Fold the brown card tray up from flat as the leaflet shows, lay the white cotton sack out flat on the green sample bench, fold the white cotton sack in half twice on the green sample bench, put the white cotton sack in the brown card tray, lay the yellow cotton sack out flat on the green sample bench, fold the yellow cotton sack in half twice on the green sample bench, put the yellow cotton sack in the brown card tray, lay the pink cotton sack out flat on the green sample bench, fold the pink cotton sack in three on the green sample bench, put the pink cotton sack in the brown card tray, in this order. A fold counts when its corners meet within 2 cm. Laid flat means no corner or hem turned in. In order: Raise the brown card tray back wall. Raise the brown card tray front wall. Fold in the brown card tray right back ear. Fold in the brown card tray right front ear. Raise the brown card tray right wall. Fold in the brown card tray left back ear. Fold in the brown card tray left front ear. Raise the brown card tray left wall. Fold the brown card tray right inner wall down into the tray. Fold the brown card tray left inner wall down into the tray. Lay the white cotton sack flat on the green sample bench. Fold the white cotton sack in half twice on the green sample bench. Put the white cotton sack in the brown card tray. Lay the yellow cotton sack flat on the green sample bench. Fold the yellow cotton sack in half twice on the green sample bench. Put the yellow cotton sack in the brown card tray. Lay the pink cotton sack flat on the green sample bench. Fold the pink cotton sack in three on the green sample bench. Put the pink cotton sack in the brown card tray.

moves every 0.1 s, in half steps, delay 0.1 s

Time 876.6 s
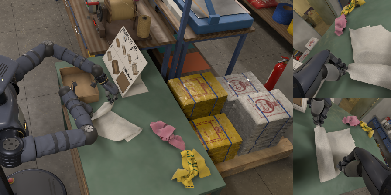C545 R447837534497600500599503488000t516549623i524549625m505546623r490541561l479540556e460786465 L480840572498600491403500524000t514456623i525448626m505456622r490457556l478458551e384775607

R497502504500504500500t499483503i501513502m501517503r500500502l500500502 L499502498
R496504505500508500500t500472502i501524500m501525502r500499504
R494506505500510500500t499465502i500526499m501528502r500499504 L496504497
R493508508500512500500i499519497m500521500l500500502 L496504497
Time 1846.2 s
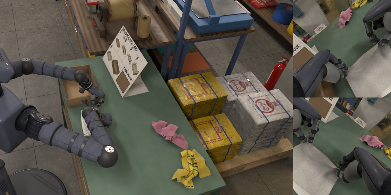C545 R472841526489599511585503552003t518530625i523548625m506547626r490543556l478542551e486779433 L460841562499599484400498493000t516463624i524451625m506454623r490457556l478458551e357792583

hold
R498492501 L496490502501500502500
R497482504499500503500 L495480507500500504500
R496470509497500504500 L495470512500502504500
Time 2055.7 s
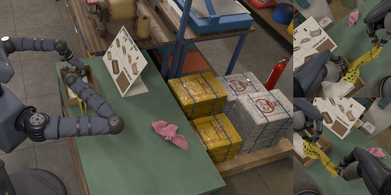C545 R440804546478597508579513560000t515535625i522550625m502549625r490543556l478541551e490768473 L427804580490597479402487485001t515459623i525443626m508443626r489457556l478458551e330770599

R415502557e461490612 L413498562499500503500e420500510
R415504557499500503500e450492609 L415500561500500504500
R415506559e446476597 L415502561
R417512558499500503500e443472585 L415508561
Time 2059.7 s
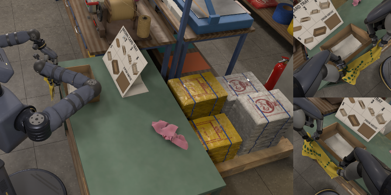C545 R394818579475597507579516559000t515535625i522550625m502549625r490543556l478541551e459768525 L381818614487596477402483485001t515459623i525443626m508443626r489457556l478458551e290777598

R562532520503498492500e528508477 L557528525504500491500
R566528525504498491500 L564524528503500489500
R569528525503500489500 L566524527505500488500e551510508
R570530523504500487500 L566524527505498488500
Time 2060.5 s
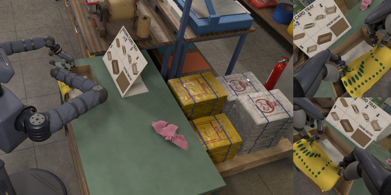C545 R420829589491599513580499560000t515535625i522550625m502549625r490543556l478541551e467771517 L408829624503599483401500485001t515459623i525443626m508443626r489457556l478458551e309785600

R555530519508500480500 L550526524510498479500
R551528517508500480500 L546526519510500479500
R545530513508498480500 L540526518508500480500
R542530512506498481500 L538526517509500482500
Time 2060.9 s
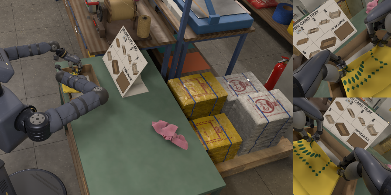C545 R432835593505598519579485559000t515535625i522550625m502549625r490543556l478541551e468773516 L420836628517598489402515485001t515459623i525443626m508443626r489457556l478458551e316792598

R536530509505500484500 L531526511506500486500
R528530506504500487500 L522526509504498487500
R520524503504500491500 L513522509503498489500
R514520502502500495500 L509516504504500494500
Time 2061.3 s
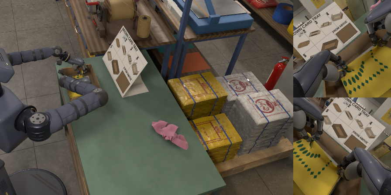C545 R440841596516596523576473559000t515535625i522550625m502549625r490543556l478541551e468776517 L427841631528596493405527486001t515459623i525443626m508443626r489457556l478458551e321798596

L504506503
hold
hold
Rt503525490 Lt503481492
Rt502517493i500495498m504497496r500499502l500500501 Lt502489496i498506497m498506497r500501502l500501501
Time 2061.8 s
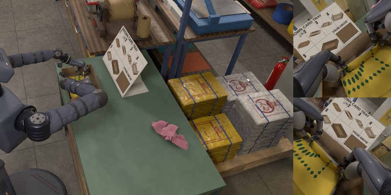C545 R441843597519595524576471558000t515535625i522550625m502549625r490543556l478541551e467777517 L428844632531595494406530486001t515459623i525443626m508443626r489457556l478458551e322800595

Rt501500498i502510501m504509499r500499504l500499503 Lt501506500i499495499m498494499r501502507l501502505
Rt500488499i501516500m503519500r500497507l500499505 Lt500518501i499487500m499486500r500502506l501503506
Rt499485500i500520500m501521500r500498508l500499504 Lt500520501i499486500m500486500r500501504l501502506
R502502499t499487501i500516499m501515501r500499505 Lr500500502
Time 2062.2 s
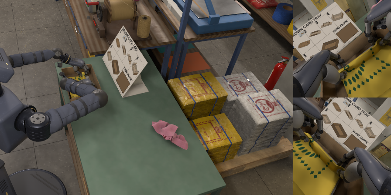C545 R441844596519595524576471558017t516530624i523560626m506563625r490541561l478540555e467778517 L428844632531595495406530486020t515469624i524434626m506434625r490460562l479461556e322800595

Rt500495500i501508499m501505500r500500502l500500502 Lt500506500i500496500m500497500r500500502
Rt500499500r500500501 Lt500501500r500500502l500500502
Rm500499500r500500501 Li500501500r500500502
Rl501500501 Lr500500502
Rl501499502
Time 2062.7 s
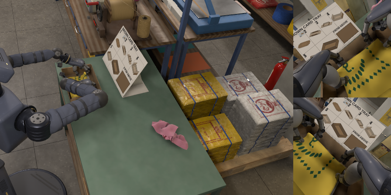C545 R442844596519595523576471559035t515522624i524572625m507572625r490540566l478540558e468778517 L428844632531595494406530486036t515478624i524428626m507428625r490460565l478461560e322800595

hold
R500496500 L500496500
R499480498498500505500e505480497 L498480501498500505500
R495460496497500511500 L494460501497500511500
R486446487493500517500 L484446499494500519500
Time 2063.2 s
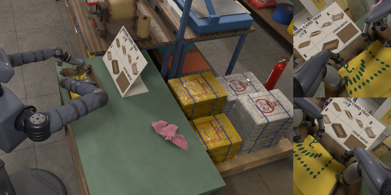C545 R441841596516596523576473559035t515522624i524572625m506572625r490540566l479539559e468776516 L428841632528596493405527486035t515478624i524428626m507428625r490460566l478461560e322799595

R477442476487502522500 L469442496493498526500e494438519
R462452465483502524500 L450450494495498530500
R452466459483502524500 L438466493495498530500
R457478464486502521500e503488496 L444480492495498525500e485480505
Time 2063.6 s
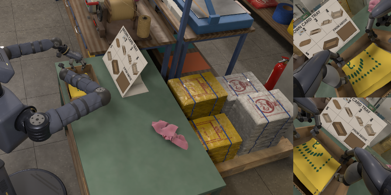C545 R434830590500599513580492560035t515522624i524572625m506572625r490540566l479539559e471770513 L419830631510599490402508484035t515478624i524428626m507428625r490460566l478461560e320787599

R469486475489502514500 L461486495497498520500e487474505
R485494488493502508500 L482492496
L495496498
hold
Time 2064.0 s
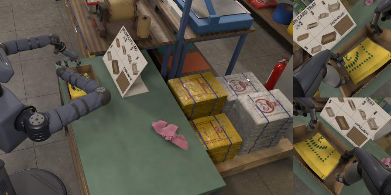C545 R428828585491599507581503558035t515522624i524572625m506572625r490540566l479539559e472769513 L411827630499599488402497483035t515478624i524428626m507428625r490460566l478461560e316782600

hold
R515508512498500505500 L520510503496502506500
R532516524497502513500 L541518506494502510500
R546524533497504515500 L557524507493502513500
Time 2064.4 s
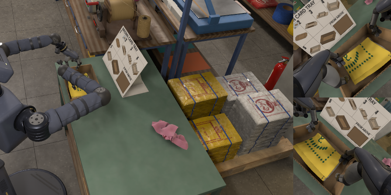C545 R430829587488599506581506558035t515522624i524572625m506572625r490540566l479539559e472769512 L414829631496599486402494484035t515478624i524428626m507428625r490460566l478461560e319782600

R549526535497504517500e508516489 L561526509492502515500
R545526535499504516500e505514493 L556526509492504515500
R534528527500502513500 L543528505494504510500
R524530517498502510500 L528532502496502506500
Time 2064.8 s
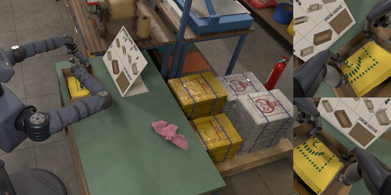C545 R439835594476597504581517556035t515522624i524572625m506572625r490540566l479539559e474773510 L426834632485597480402482487035t515478624i524428626m507428625r490460566l478461560e343781595

R509526509 L512528501498500505500
R496524502 L497522499
R492518497 L490518498
R489514497 L488516499
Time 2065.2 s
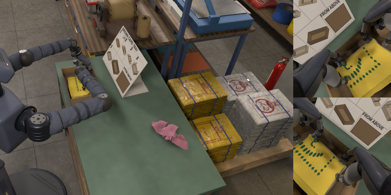C545 R441840596473596504581520555035t515522624i524572625m506572625r490540566l479539559e473777510 L427840632482596479403479488035t515478624i524428626m507428625r490460566l478461560e355782588

R489512497 L492512497
R492512497 L494510496
R491510496 L493510495
R491508496 L489508497
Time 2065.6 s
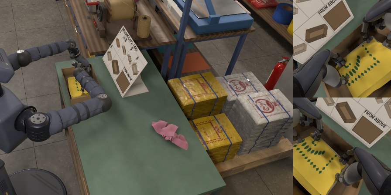C545 R439843595473596504581520555035t515522624i524572625m506572625r490540566l479539559e473778510 L426843631482596479403479488035t515478624i524428626m507428625r490460566l478461560e351784590

R492504497 L490506498
R495504498 L495504498
hold
R499502498
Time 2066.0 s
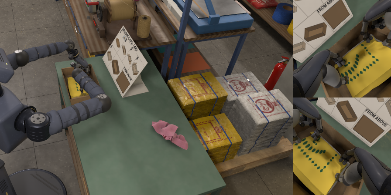C545 R438844595473596504581520555035t515522624i524572625m506571625r490540566l479539559e473779511 L424844631482596479403479488035t515478624i524428626m506428625r490460566l478461560e347786592

hold
hold
hold
R500494500 L500494500
R500486500 L497488499
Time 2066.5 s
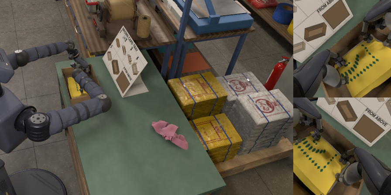C545 R438844595473596504581520555035t515522624i524572625m506572625r490540566l479539559e473779511 L424844631482596479403479488035t515478624i524428626m506428625r490460566l478461560e347786592

R497478499 L497478499
R494470496e504478498 L495470498
R488460486502498495500 L484460499504496495500
R482452473502498490500 L470452498506494490500e418484533
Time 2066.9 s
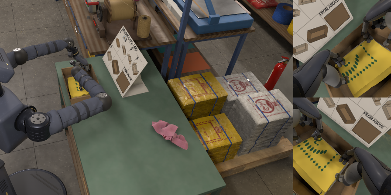C545 R437839594474596504581520555035t515522624i524572625m506572625r490540566l479539559e473777511 L423839630483596479403480487035t515478624i524428626m506428625r490460566l478461560e345784593

R472440463503498485500 L453442497509492487500
R467436456504496482500 L446438496510490484500
R470446459503496483500 L454446494508492485500
R478462471501496488500 L469462496506494490500
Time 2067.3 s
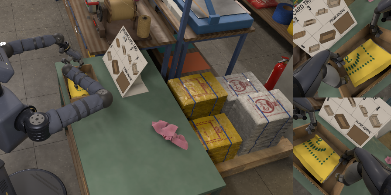C545 R431826586485599507581508558035t515522624i524572625m506572625r490540566l479539559e474769510 L414826630494599486403491479035t515478624i524428626m506428625r490460566l478461560e324780600

R490482485 L486482498
R500496496499500498500 L497496499
L502500499500500500500
hold
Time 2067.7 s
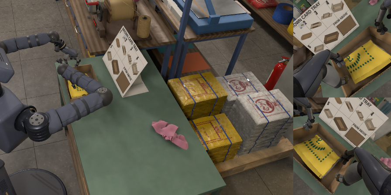C545 R429823583489599507581505558035t515522624i524572625m506572625r490540566l479539559e474766510 L411823630497599488403495477035t515478624i524428626m506428625r490460566l478461560e316779601

hold
hold
R500500500
R510498493500498500500t500494500i500506500m500507500 L506500495
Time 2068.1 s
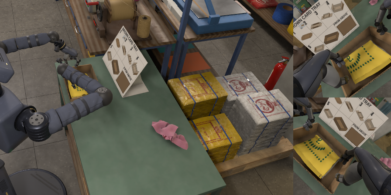C545 R429823583489599507581505558035t515522624i524572625m506572625r490540566l479539559e474766510 L411823630498599488403495477035t515478624i524428626m506428625r490460566l478461560e316779601

R527494482499494498500e519486472 L514494488502502499500
R548488467498488496500 L526488476504502498500
R569484451497482495500 L536482466506502499500
R583482442496478493500t500499500 L543480458508502498500
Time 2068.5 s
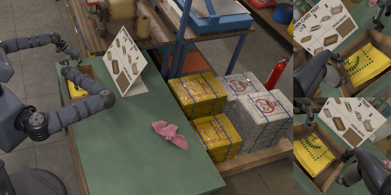C545 R435821579490599506578504562047t515516624i524578625m507578625r490540566l479539559e478764504 L414822627498599489403496478035t515478624i524428626m506428625r490460566l478461560e317779601

R587480442496478493500 L547480456508504498500
R585482443496478493500e538490393 L544480459508504498500e529482499
R583482442498478492500e530490388 L543480460508502498500
R584484444498478492500e520496393 L542482459508502498500
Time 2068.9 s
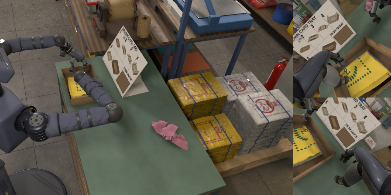C545 R453817567495600502567502574048t515516624i524578625m506578625r490540566l479539559e487763482 L424818618499600495402498480035t515478624i524428626m506428625r490460566l478461560e323776600

R585488446497480495500 L545486457505504497500
R590498452497480495500 L548490458504504495500
R594510459500480496500 L550496457504506494500
R595518465500482496500 L552502456501508493500
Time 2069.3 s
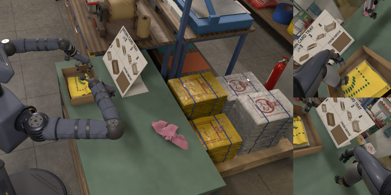C545 R475816554500600500553500585048t515516624i524578625m506579625r490540566l479539559e490763459 L435814608502600500401502483035t515478624i524428626m506428625r490460566l478461560e330774599

R595522465500482496500 L552504456500508491500
R595522467502482495500e492508444 L552502456500508491500e535502489
R597522466502482495500e492504453 L552504456500508491500
R597522466500482496500 L553502455502508490500
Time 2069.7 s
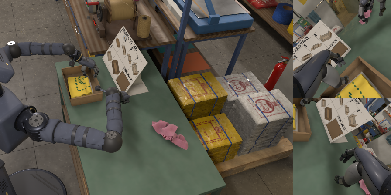C545 R496820546503600501541498591048t515516624i524578625m506579625r490540566l479539559e489767444 L447815598508600500401508489035t515478624i524428626m506428625r490460566l478461560e338776597

R595524465500482496500 L552504453502508490500
R595522467503482496500 L552504456500508491500
R597522466502482495500 L552502456500508491500
R596522464500480496500 L552502456501508493500
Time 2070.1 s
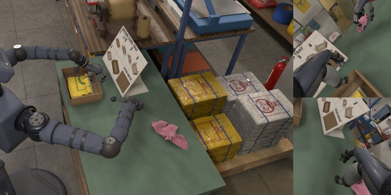C545 R517825539505600502528496596048t515516624i524578625m506579625r490540566l479539559e488768438 L459816588514599500401514495035t515478624i524428626m506428625r490460566l478461560e347777593

R595522465500480496500 L552504456501508493500
R584518471502484495500 L545504461501508493500
R565514478502488495500 L534502469501506493500
R538508487501492497500 L520500481
